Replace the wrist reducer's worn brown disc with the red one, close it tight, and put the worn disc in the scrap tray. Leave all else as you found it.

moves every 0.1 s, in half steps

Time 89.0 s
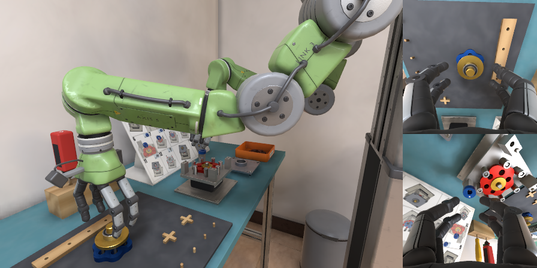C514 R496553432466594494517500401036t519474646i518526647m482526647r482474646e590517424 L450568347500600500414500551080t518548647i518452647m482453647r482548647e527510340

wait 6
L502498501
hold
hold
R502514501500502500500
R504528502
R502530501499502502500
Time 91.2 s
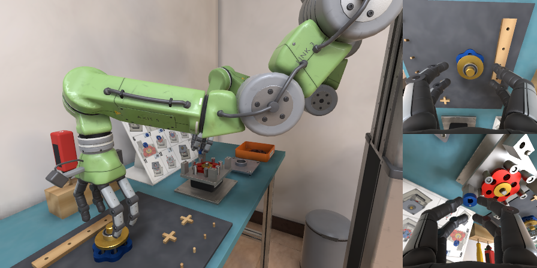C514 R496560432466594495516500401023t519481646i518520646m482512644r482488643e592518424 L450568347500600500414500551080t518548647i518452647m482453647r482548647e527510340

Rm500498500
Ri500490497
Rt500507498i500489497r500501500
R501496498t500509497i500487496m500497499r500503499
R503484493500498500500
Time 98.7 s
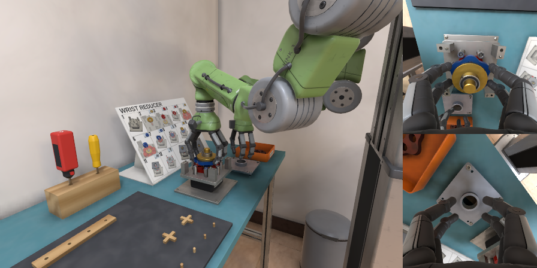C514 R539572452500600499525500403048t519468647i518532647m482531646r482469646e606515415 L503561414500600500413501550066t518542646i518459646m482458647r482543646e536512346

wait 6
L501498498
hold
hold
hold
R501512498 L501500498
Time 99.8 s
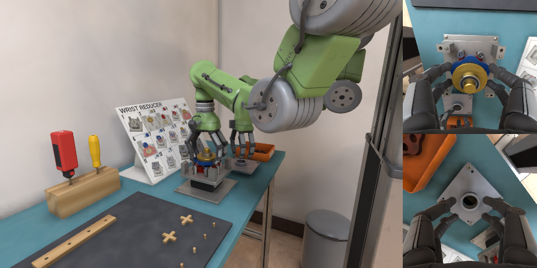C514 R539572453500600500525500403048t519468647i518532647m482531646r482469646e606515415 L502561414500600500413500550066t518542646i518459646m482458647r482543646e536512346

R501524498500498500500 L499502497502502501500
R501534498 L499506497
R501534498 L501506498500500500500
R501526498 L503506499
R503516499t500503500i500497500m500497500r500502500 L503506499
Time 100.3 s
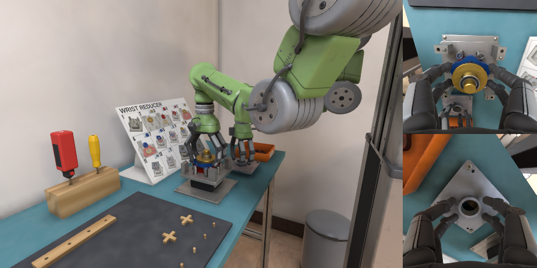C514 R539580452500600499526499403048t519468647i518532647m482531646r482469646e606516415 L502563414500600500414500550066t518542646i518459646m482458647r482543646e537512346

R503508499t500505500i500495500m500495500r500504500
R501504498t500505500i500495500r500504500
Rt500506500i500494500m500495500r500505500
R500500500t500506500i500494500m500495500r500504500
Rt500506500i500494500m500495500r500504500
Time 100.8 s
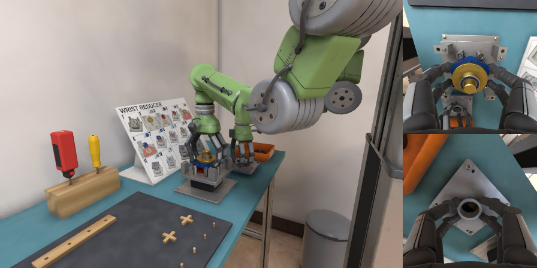C514 R539581452500600500526500403033t519475647i518525647m482525646r482474646e606516415 L502563414500600500414500550066t518542646i518459646m482458646r482543646e537512346

Rt500501500i500499500m500500501r500504500
Rr500504500
Rt500509497i500488496m500488496r500510497
Rt500517494i500477491m500477491r500519493
Ri500476491m500477491r500520493
Ri500478492m500479492
hold
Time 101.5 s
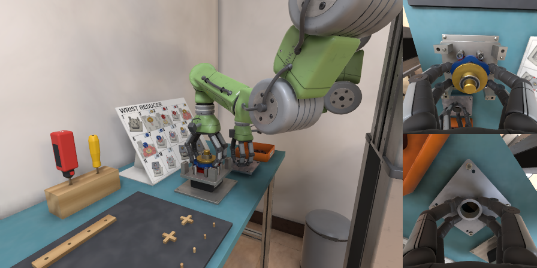C514 R539581452500600500526500403028t519478646i518522646m482523646r482477646e606516415 L502563414500600500414500550066t518542646i518459646m482458646r482543646e537512346

hold
L502500496
L500498496
L502498496
hold
L503498499
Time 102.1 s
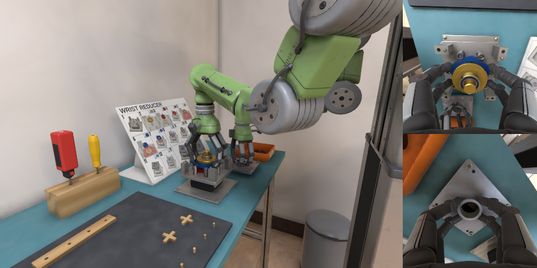C514 R538581453500600500526500403028t519478646i518522646m482523646r482477646e606516415 L502563414500600500414500550066t518542646i518459646m482458646r482543646e537512346

L502498501
hold
L500498500
L498498499
L499498497
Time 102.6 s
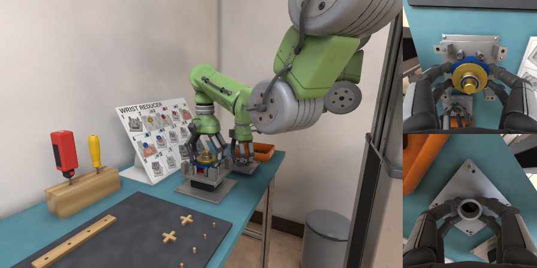C514 R538581453500600500526500403028t519478646i518522646m482523646r482477646e606516415 L502564414500600500414500550066t518542646i518459646m482458646r482543646e537512346

hold
L502498496
L502500496
L501500498
hold
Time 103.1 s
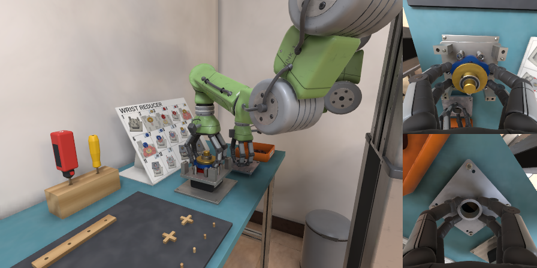C514 R539581453500600500526500403028t519478646i518522646m482523646r482477646e606516415 L502564414500600500414500550066t518542646i518459646m482458646r482543646e537512346

hold
L503506499
L503512499
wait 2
L501498498
hold
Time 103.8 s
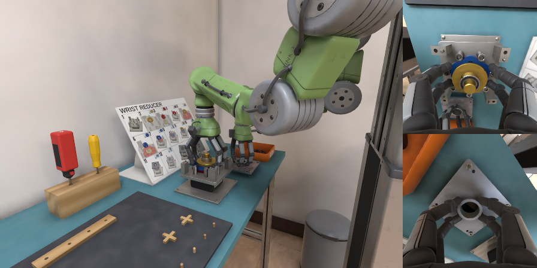C514 R538581453500600500526500403028t519478646i518522646m482523646r482477646e606516415 L502566414500600500414500550066t518542646i518459646m482458646r482543646e537513346

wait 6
Rt499521491i501470487m501471487r501529487 L501500498t500489499i501516498m501516498r501483498
Rt499524489i501466484m501467484r501532484 Lt500500501i500500501m500500501r500500501
Ri501466484m501466484r501533484 Lt500501500i500499500m500499500r500501500
Ri501466484m501466484r501532485 Lt500501500i500499500m500499500r500501500
Rt499524490i501466484m501466484r501532485 Lt500502500i500499500m500499500r500501500
Lt500502500i500498500m500498500r500502500
Lt500505500i500494500m500496500r500504500
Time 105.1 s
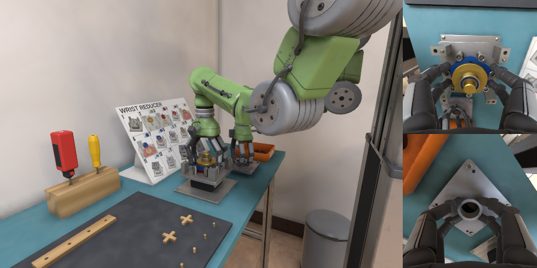C514 R539581453500600500526500403026t519479646i518522646m482522646r482478645e606516415 L502566414500600500414500550072t518545647i518456647m482455647r482546647e537513346

Lt500504500
Lt500502500i500497500m500498500r500501500
hold
R501486498
R501466498
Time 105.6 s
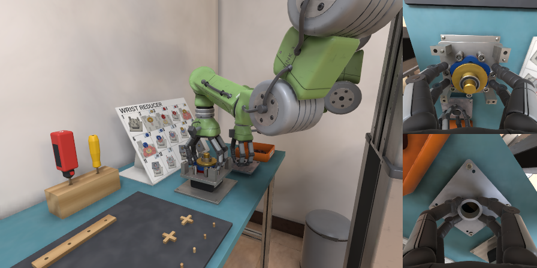C514 R539581453500600500526500403026t519479646i518522646m482522646r482478645e606516415 L502566414500600500414500550081t518548647i518452647m482452647r482548647e537513346

R501444498 L503488499
R501426498t499525488i501464482m501464482r501534483 L503470499
R500414496t499528486i501460478m501460478r501538479 L501450498
R496410494t499531484i501456475m501457475r501542476 L497438497
R488414486t499533483i501454473m501455473r501543474 L483438493500504500500t500494500i500505500m500505500r500494500
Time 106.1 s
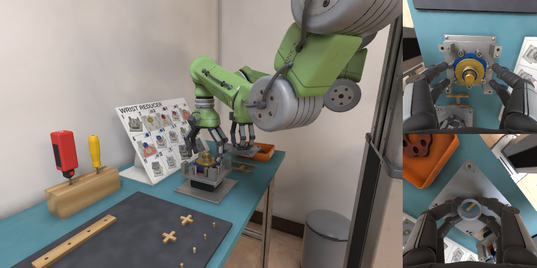C514 R538562452499600500526500403026t519480646i518522646m482522646r482478645e605514416 L502557414500600501414500550081t518548647i518452647m482452647r482548647e536511346

R478422475i501454473m501455473r501543474 L462446486500510500500t500488500i500511500m500511500r500489500
R461436458i501455473m501456473r501543474 L438454478500516500500t500489500i500512500m500512500r500488500
R443454439 L417460471498520499500t500499500i500501500m500501500r500499500
R431472427 L406462466498522499500t500491498i500514498m500514498r500485498
R427488421 L401462467499524502500t500498500i500502500m500503500r500498500
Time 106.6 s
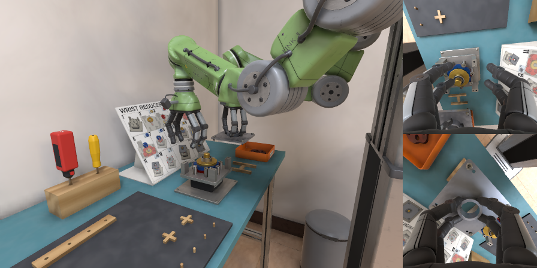C514 R527548440500600500526500403025t520480646i518521646m482522646r482478645e597511422 L485545408501600500422500562058t518537647i518463647m482463647r482537646e531504350

R428496419 L402462465499524502500t500491499i500512498m500512498r500488498
R428498419 L402460465499524502500t500501501i500498501m500498501r500502501
R429498422t498532483i501455473m501456473r501543474 L404460466499524502500
R434500426i501455473m501456473r501543474 L406460467501524503500i500496501m500496501
R447510441i501455473m501456473r501543474 L404460466501524503500t500501500
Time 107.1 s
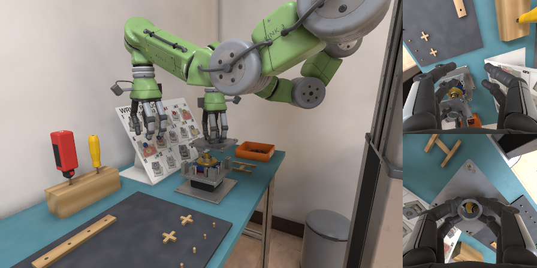C514 R510548422500600500526500403026t519480646i518521646m482522646r482478645e580512424 L461536400501600500435500576051t518534647i518467647m482467647r482532647e518495355

R466528462i501455473m501456473r501543474 L404460466499524502500r500501500
R484536480i501455473m501456473r501543474 L403460468499526502500
R496528494i501455473m501456473r501543474 L403462472499530502500
R503516499i501455473m501456473r501543474 L402468476501528503500
Ri501455473m501456473r501543474 L399474481501522503500
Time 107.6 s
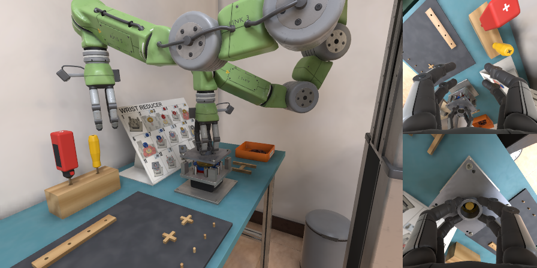C514 R503555415500600500526500403026t519480646i518521646m482522646r482478645e576515423 L433526392501600500458500591052t518534647i518466647m482466647r482534647e499483359

Ri501455473m501456473r501543474 L397482487501518503500
Ri501455473m501456473r501543474 L400488495501518503500
Ri501455473m501456473r501543474 L412496502501516503500
Ri501455473m501456473r501543474 L429502504500516504500
Ri501455473m501456473r501543474 L451506503500512504500
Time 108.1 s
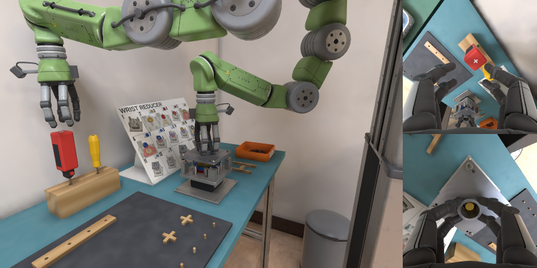C514 R503555415500600500526500403026t519480646i518521646m482522646r482478645e577516423 L408524390502600500473501596052t518534647i518466647m482466647r482534647e479472362

R504498500i501455473m501456473r502543474 L475510502
Ri502455473m502456473r502543474 L493510501
Ri502455473m502456473r502543474
Ri502455473m502456473r502543474
Ri502455473m502456473r502543474 L504500502
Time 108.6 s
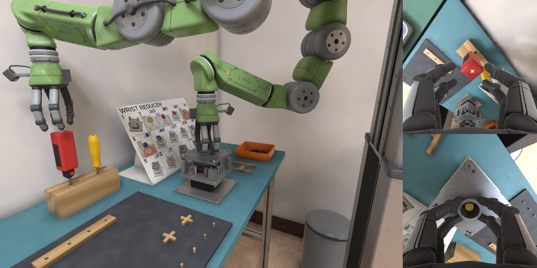C514 R503555415500600500526500403026t519480646i518521646m482522646r482478645e577516423 L404526390500600500475500597052t518534647i518466647m482466647r482534647e476471363

Ri502455473m502456473r502543474
Ri502455473m502456473r502543474
Ri502455473m502456473r502543474
Ri502455473m502456473r502543474
Ri502455473m502456473r502543474
Ri502455473m502456473r502543474
Ri502455473m502456473r502543474
Ri502455473m502456473r502543474
Ri502455473m502456473r502543474
R504498502i502455473m502456473r502543474 L506496502
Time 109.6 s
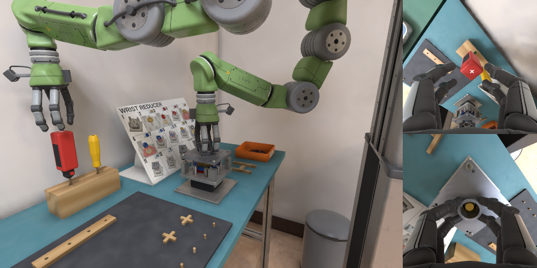C514 R503555415500600500526500403026t519480646i518521646m482522646r482478645e577516423 L404526390500600500475500597052t518534647i518466647m482466647r482534647e476471363

Ri502455473m502455473r502543474
Ri502455473m502455473r502543474
Ri502455473m502456473r502543474
Ri502455473m502456473r502543474
Ri502455473m502456473r502543474 L503500499
R502500501i502455473m502455473r502543474 L504514502
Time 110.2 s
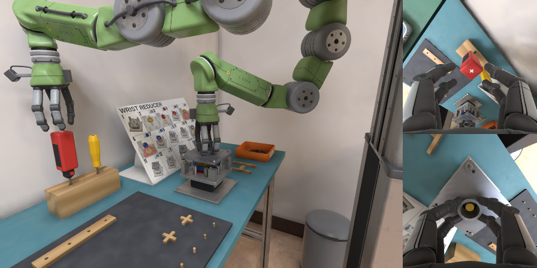C514 R503556415500600500526500403026t519480646i518521646m482522646r482478645e577516423 L404526391500600500475500597052t518534647i518466647m482466647r482534647e476471363

R502504501i502455473m502455473r502543474 L505530504
R504506502i502455473m502455473r502543474 L505556504
R502508501i502455473m502456473r502543474 L504576502
R502508501500500500500i502455473m502455473r502543474 L504582500
R500506500i502455473m502455473r502543474 L504576500
